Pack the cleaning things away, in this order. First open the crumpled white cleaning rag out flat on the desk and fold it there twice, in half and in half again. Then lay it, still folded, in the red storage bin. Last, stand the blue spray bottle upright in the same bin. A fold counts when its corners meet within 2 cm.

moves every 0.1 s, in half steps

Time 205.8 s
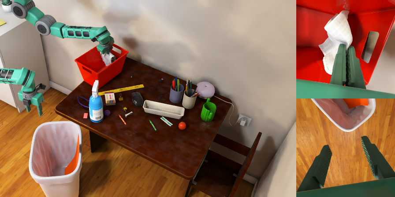C545 R374821533500600500594500467060e294784576 L459824672511589545558458570003e364777676

L502564501510502490500
L497554495510502490500
L490546490509500492500
L488538483507500495500
L483530476501500498500
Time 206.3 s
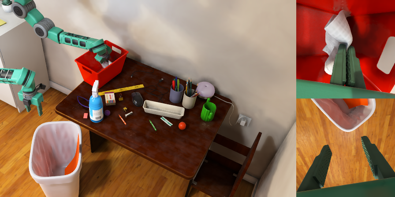C545 R374821533500600500594500467060e295784576 L458837669517584551555449566003e361783676

L478524470495500503500
L472522465492500507500
L473518463491500508500
L477516469492500507500
L480512474491498505500
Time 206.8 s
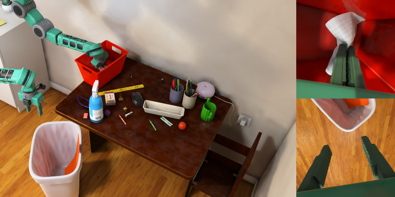C545 R374821533500600500594500467060e295784576 L451842661512588545558456569003e359784675

L488508486
L497502495
hold
hold
hold
L492512488491500508500
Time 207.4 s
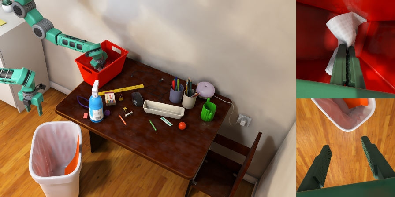C545 R374821533500600500594500467060e295784576 L450843659511590543558459570003e359784675

L482524475483498515500
L475530470478498518500
L475530467475498518500
L477530471475496518500
L480528471476496517500
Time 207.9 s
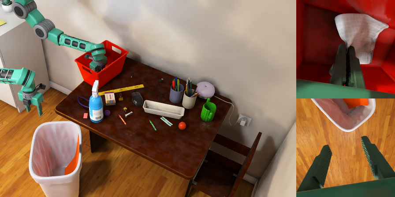C545 R374821533500600500594500467060e294784576 L444851651495597524561484578003e361784675

L480526474478498515500
L479526475478498515500
L482524478480498515500
L486522479482498513500
L488522480482498513500
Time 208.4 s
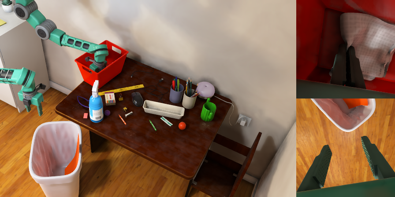C545 R374821533500600500594500467060e294784576 L439856645483598508560504580003e363785676

L485520483484498510500
L490510490491498505500
hold
L501500498499500502500
hold
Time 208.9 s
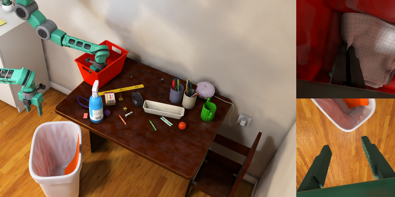C545 R374821533500600500594500467060e294784576 L438859643477597500559514580003e364785676

hold
hold
L500502500500510500500
L501502498500518500500
L501500498500514500500
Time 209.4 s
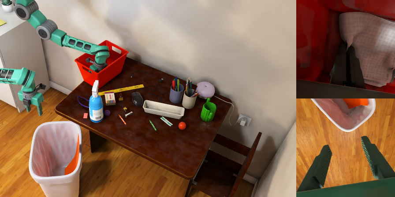C545 R374821533500600500594500467060e295784576 L438859643477597502564514576003e365785675

hold
hold
hold
L498500499500500500517
hold
L500500500
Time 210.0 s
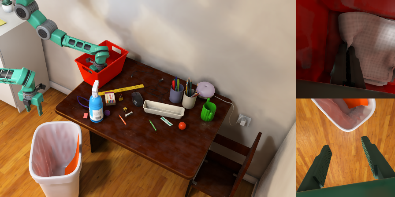C545 R374821533500600500594500467060e295784576 L438859643477597502566514574003e365785675

hold
hold
hold
L500498500
L504482501
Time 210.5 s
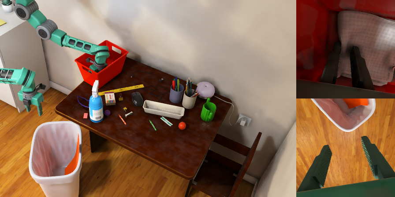C545 R374821533500600500594500467060e295784576 L438859643477597502566514574020e365785675

L509462502501498498500
L513446513505492494500
L514440524507486491500
L518432535507488488500
L526426538504494488500
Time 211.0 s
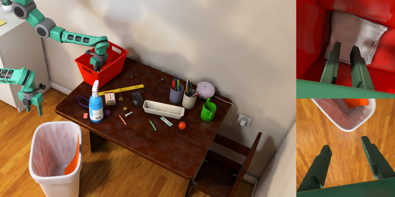C545 R374821533500600500594500467060e295784576 L442843648485599505561505579020e363783677

L527430537503498490500
L527434534503500490500
L520450526
L513466516501500496500
L507484508
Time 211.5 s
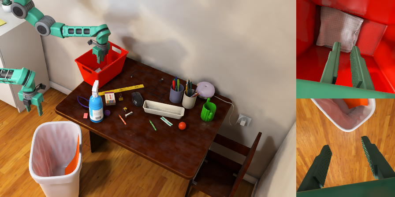C545 R374821533500600500594500467060e295784576 L447830655491599506561501580020e363780678

hold
hold
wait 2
R500492500e500494500 L500492500e500486500
R500480500e500482500 L500480500e500472500
R500464500e500466500 L501466498e500464500
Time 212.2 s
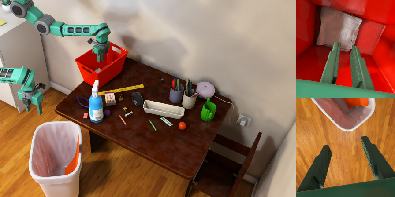C545 R374819533500600500594500467060e295783576 L447827655492599506560500580020e363777678

R500456500e500458500 L500454500e500460500
R500448500e501454498 L500446500e500454500
R500450500e501454498 L500450500e500454500
R500454500e500454500 L500456500e500454500
R500456500e500456500 L500456500e500454500
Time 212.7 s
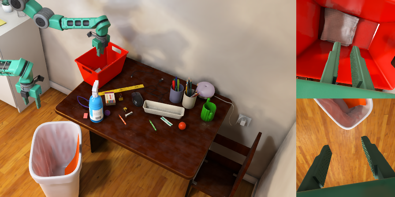C545 R374807533500600500594500467060e295771575 L447815655492599506561500580020e363765678

R500458500e500456500 L500456500e500456500
R500456500e500456500 L500456500e500456500
R500458500e500456500 L500458500e500456500
R500456500e500456500 L500456500e500456500
R500456500e500456500 L500456500e500456500
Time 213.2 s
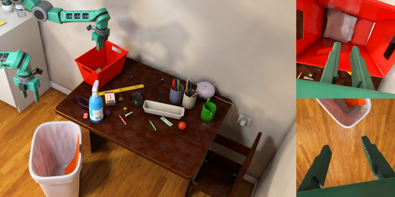C545 R374795533500600500594500467060e295759575 L447803655492599506561500580020e363753678

R500462500e499458502 L500462500e500458500
R500474500e497464500 L500474500e499464502
R499488502
L500496500
R500500500
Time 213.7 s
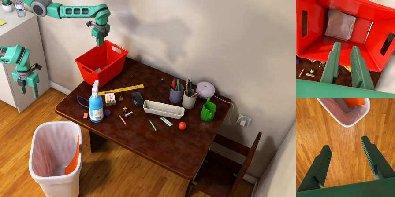C545 R374789533500600500594500467060e294752576 L447797655491599506560500580020e363746678

hold
hold
L502492476498508499503
L503484448497518498509
L504476421495526496500
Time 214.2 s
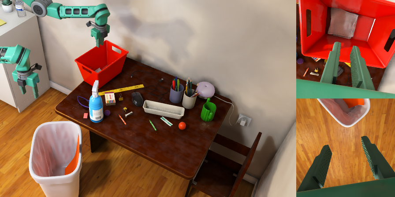C545 R374789533500600500594500467060e295752576 L447796652492600506564500577020e363746677

L504472406494530495515
L505470394492534494500
L505472391494536495507
L505476391495536496500
L504480388495536496503
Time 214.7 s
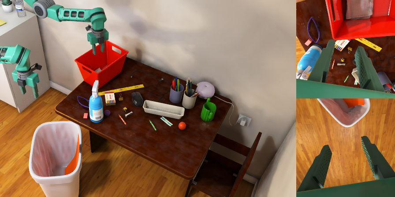C545 R374789533500600500594500467060e295752576 L449789623498600502585500552040e369743668

L504486388495536496500
L503494390497534498503
L503498387498534499500
L506500387498536499500e533462439
L506502387497536500500
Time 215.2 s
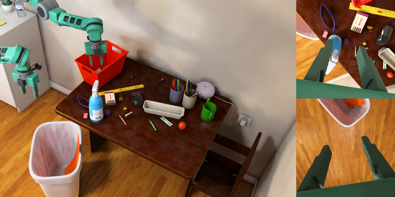C545 R374789533500600500594500467060e295752576 L449787596500600501597500525045e378736653

L505504391497534500504
L504504396498532499500
L505502404498530499500
L505502427498522499500
L503502451498516499500
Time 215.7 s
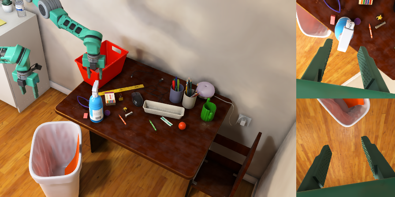C545 R374789533500600500594500467060e294752576 L450787569500600501600500496049e386724637

L502502476
hold
hold
hold
hold
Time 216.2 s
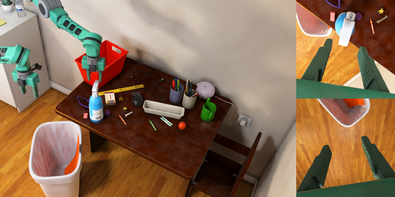C545 R374789533500600500594500467060e295752576 L450788564500600500600500491049e387722635

hold
L502500501
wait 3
L500520500500502500500
L499540502500504500497
L498558503502506501500
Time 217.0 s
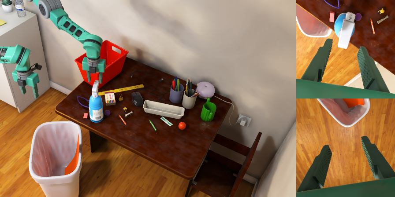C545 R374789533500600500594500467060e295752576 L450792565500600500599500490049e387723635

L499562502
L500560500500502500500
L499554502498502499500
L500542500
L500532500
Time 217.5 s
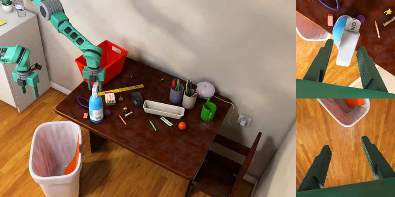C545 R374789533500600500594500467060e295752576 L450807565500600500599500487046e388725634

L501516498
hold
hold
L500500500500500500460
L500500500500500500460
L500500500500500500460
